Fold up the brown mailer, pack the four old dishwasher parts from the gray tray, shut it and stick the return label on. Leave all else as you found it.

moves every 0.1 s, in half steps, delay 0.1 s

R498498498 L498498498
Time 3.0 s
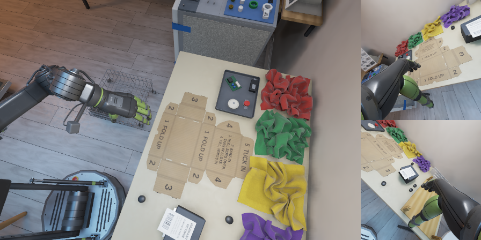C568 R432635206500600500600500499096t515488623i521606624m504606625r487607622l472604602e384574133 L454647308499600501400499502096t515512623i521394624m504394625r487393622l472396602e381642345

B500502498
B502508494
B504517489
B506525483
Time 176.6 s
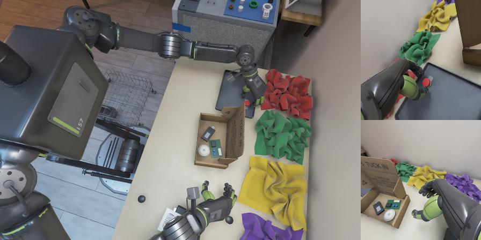C568 R527663256509579561599500486051t516514625i521579625m504580625r488580622l473582610e432644194 L573694351500600500431500572038t515479624i523426625m506426625r490460566l479461559e485645386

L498520502
L498512500
hold
hold
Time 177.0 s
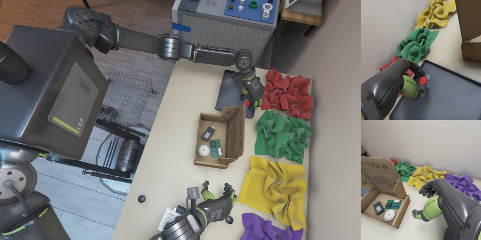C568 R527663256509579561599500486051t516514625i521579625m504580625r488580622l473582610e432644194 L573698352500600500431500572038t515479624i523426625m506426625r490460566l479461559e485646384

hold
hold
hold
L498498502
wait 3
Lt500490500i500510500m500510500
Lt500488500i500512500m500512500
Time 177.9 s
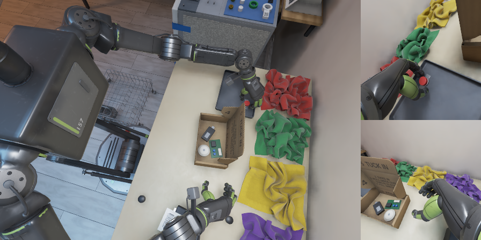C568 R527663256509579561599500486051t516514625i521579625m504580625r488580622l473582610e432644194 L573698352500600500431500572038t515479624i523426625m506426625r490460566l479461559e485646384

Lt500499500i500501500m500501500
Lt501494498i500502499m500502499r500500499l500500499
Lt501487496i499505498m499505497r500500497l500500497
Lt501482495i499509498m499509497
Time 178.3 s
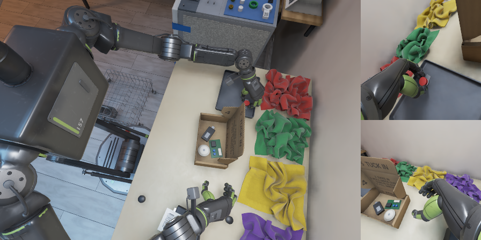C568 R527663256509579561599500486051t516514625i521579625m504580625r488580622l473582610e432644194 L573698352500600500431500572024t515472624i524433625m507433625r490460566l479461559e485646384

Lt501485496i499509498r500500497l501500497
Lr500500497
Lr500500497l501499498
Lr500500497l500500498
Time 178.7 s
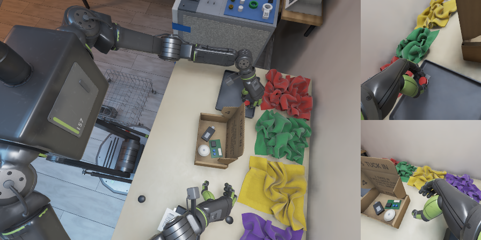C568 R527663256509579561599500486051t516514625i521579625m504580625r488580622l473582610e432644194 L573698352500600500431500572019t515469624i524435625m506435625r490460562l479461556e485646384

Lr500500497l500500498
hold
L498492500r500499498l500499498
L496482500
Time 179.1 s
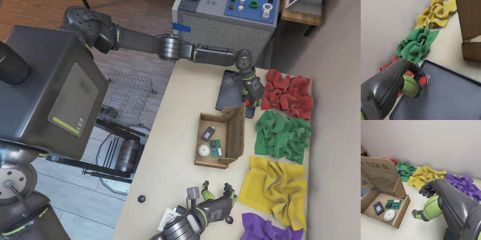C568 R527663256509579561599500486051t516514625i521579625m504580625r488580622l473582610e432644194 L573698352500600500431500572019t515469624i524436625m506435625r491460558l479460553e485646384

L496470502
L496460502r499499499l500499499
L498456502
L498464500
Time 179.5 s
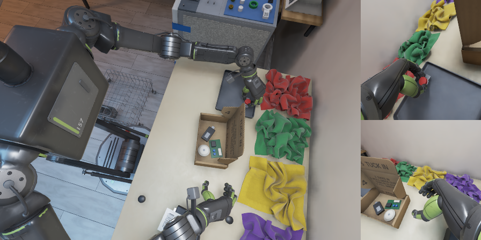C568 R527663256509579561599500486051t516514625i521579625m504580625r488580622l473582610e432644194 L573693352500600500431500572019t515469624i524436625m506435625r490459557l479459551e485645386

L498476500r500498500
L498486500
hold
hold
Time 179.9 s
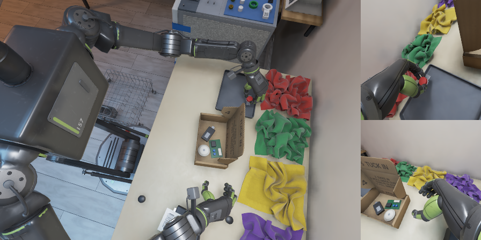C568 R527663256509579561599500486051t516514625i521579625m504580625r488580622l473582610e432644194 L573688352500600500431500572019t515469624i524436625m506435625r490458556l478459551e486644387

hold
L494472500
L484448499
L448448497
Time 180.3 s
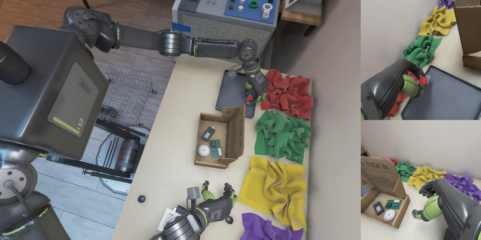C568 R527663256509579561599500486051t516514625i521579625m504580625r488580622l473582610e432644194 L573684351500600500431500572019t515469624i524436625m506435625r490457556l478459551e486644388

L406468494500502500500
L382486492
L376494492498502502500
L376498492
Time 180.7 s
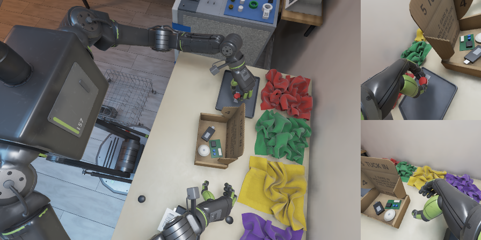C568 R527663256509579561599500486051t516514625i521579625m504580625r488580622l473582610e432644194 L554678350501600500431501572019t515469624i524436625m506435625r490457556l478459551e476649399

L378500490500502502500
L379500486500504502500
L385500478
L407498448
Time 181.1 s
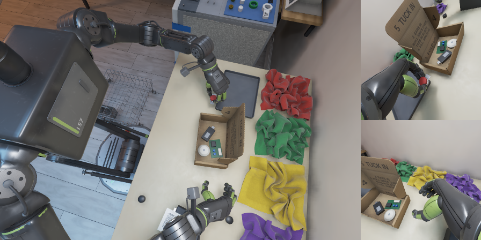C568 R527663256509579561599500486051t516514625i521579625m504580625r488580622l473582610e432644195 L528677348501600500432501574019t515469624i524436625m506435625r490457556l478459551e461653411

L436498414500502504500
L463498391
L483500387
L515504397500502500500
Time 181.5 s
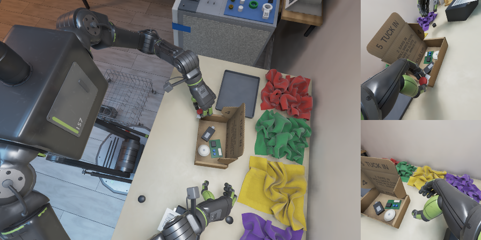C568 R527663256509579561599500486051t516514625i521579625m504580625r488580622l473582610e433644195 L516678326500600500433500574019t515469624i524436625m506435625r490457556l478459551e462660400

L542516415
L546550447
L536580476
L518566497498500498500
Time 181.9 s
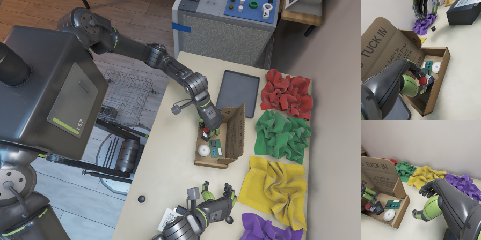C568 R527663256509579561599500486051t516514625i521579625m504580625r488580622l473582610e432644195 L525688312499600501433499575019t515469624i524436625m506435625r490457556l478459551e467663388

L504534504t500485496m501507498r500500499
L500516504
L498514502
L498510502
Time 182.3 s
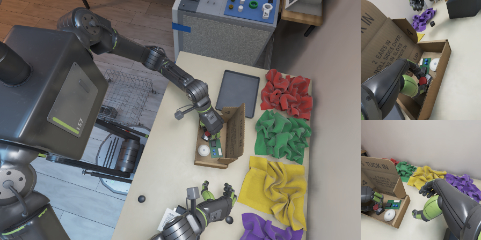C568 R527663256509579561599500486051t516514625i521579625m504580625r488580622l473582610e432644194 L526693312500600500433500575019t514469624i524436625m507435625r490457556l478459551e466664388

hold
hold
hold
Re501518514
Re500542532
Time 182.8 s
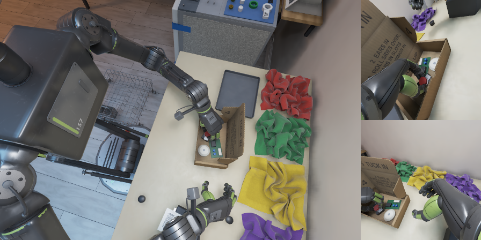C568 R527663256509579561599500486051t516514625i521579625m504580625r488580622l473582610e432644195 L526694312500600500434500575019t514469624i524436625m507435625r490457556l478459551e465665388

R498498504500500502500e501554544 Lt502485495
Re503554550
R498498504e502552554
Re504550558
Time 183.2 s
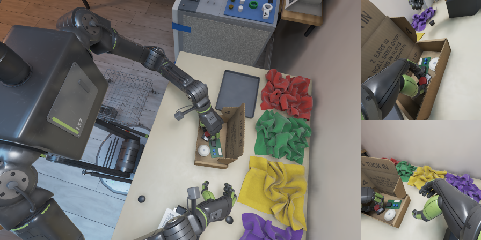C568 R527663256509579561599500485051t516514625i521579625m504580625r488580622l473582610e432654203 L526694313500600500433500575019t514469624i524436625m507435625r490457556l478459551e465665388

Re508548563
Re510544567
R498500504500498500500e509528551
Re505510522 Lt503485495
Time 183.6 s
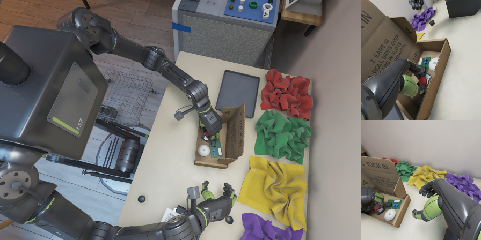C568 R527663256509579561599500485051t516514625i521579625m504580625r488580622l473582610e434664216 L526694313500600500433500575019t514469624i524436625m507435625r490457556l478459551e465665388

R498498500
hold
hold
Lt502487496i499507498m499506498
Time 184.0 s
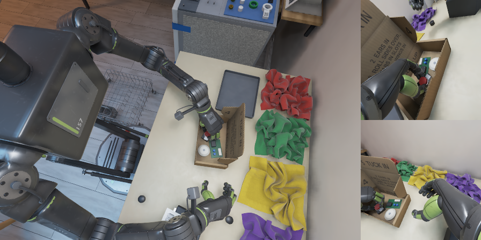C568 R527663256509579561599500486051t516514625i521579625m504580625r488580622l473582610e434666219 L526694313500600500434500575019t515469624i524436625m507435625r490457556l478459551e465665388

Lt501495499i499503499m500503499
Lt500501500i500499500m500499500
Lt500503500i500497500m500497500
Lt500504500i500495500m500495500
hold
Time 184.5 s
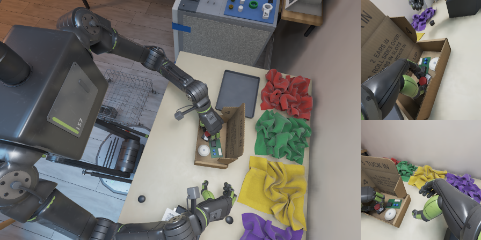C568 R527663256509579561599500486051t516514625i521579625m504580625r488580622l473582610e434666219 L526694313500600500433500575023t515471624i524434625m507433625r490457556l478459551e465665388

Lt500503500i500498500m500498500r500501502l500501501
Lt500503500r500501504l500501503
Lr500503505l501502506
Lr500501506
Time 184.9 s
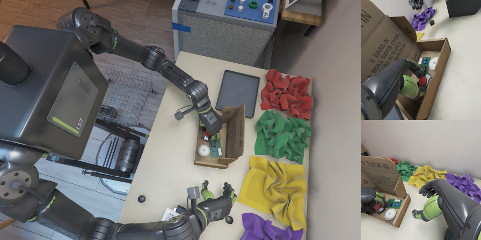C568 R527663256509579561599500486051t516514625i521579625m504580625r488580622l473582610e434666219 L526694313500600500433500575030t515475624i524430625m507430625r490458558l478459552e465665388

L500496500l500500503
L500476500r500499503l500500503
L496452502r500500502l500500502
L479432509r500500502
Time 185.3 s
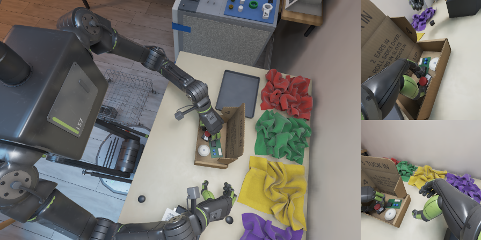C568 R527663256509579561599500486051t516514625i521579625m504580625r488580622l473582610e434666219 L526693313500600500434500575031t515476624i524430625m507430625r490459564l478461558e466664388

R500496502 L459424519l500500501
R510480505498500500500 L453440549496494502500e479496541
R525458510494500500500 L463468580490486505500
R545434517490500501500 L483490603484478507500
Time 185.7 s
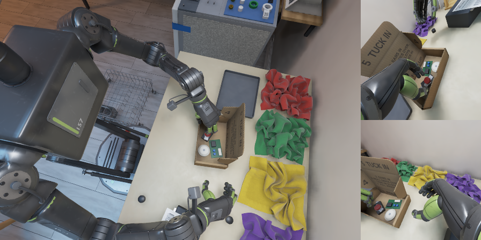C568 R529661256509579560599500486051t516514625i521579625m504580625r488580622l473582610e438663219 L518678320500600497431502572031t515476624i524430625m507430625r490459566l478461559e462662397

R559418522488500501500 L505498611482474507500
R555422520490502501500 L521500610482474507500
R541438513492502501500 L531500606479472509500
R522464505494500500500 L532502588482474507500
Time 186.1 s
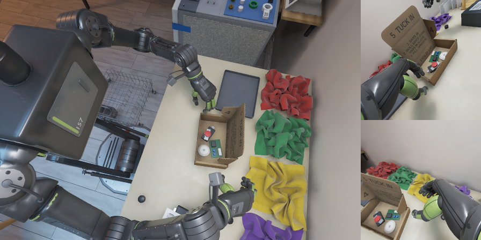C568 R539647260508583555599500485051t516514625i521579625m504580625r488580622l473582610e452654221 L519677340497599485420506560031t515476624i524430625m507430625r490459566l478461560e452659410

R506484500 L528502566488480505500
L516500535494490502500
L505498512498496500500
hold
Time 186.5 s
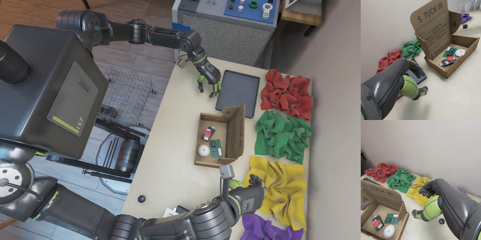C568 R542642261508585552599500486051t516514625i521579625m504580625r488580622l473582610e457650222 L525678354496597474412509547031t515476624i524430625m507430625r490459566l478461560e445657417

hold
hold
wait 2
R498496496 L496498496
hold
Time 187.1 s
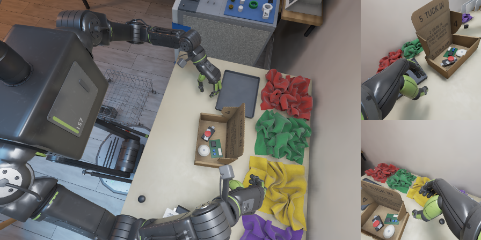C568 R542642261508585552599500485051t516514625i521579625m504580625r488580622l473582610e457650222 L525678355497597474412509546031t515476624i524430625m507430625r490459566l478461560e445656417

hold
hold
R501498520496502498500t499510500i500491500m500490500r500490500l500492500 L524502494493500518500t500510500i500490500m499490500e538506476
R503496542490502493500t499512500i500488500m500488500r500488500l500490500 L551508485486500535500t500522500i500478500m499478500
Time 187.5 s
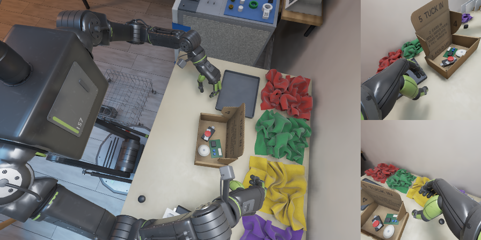C568 R542642261508585552599499485050t516514625i521579625m504579625r488580622l473581610e457650222 L525678354495596474412508546032t515477624i524430625m507429625r490459566l478461560e445657417

R506496559487502491500t500504499i500498500m500499500r500494500l500494500 L567512480481500545500t500524500i500476500m500477500
R508496563485502491500t501517496i500492499m500496499r500496500l500495500 L571514481481500547500
R506494565483502491500t500505499i500497500m500497500 L570514475479500547500
R505494571481504489500t501517496i500490498m500492499e523482520 L561516456481498547500m500498500
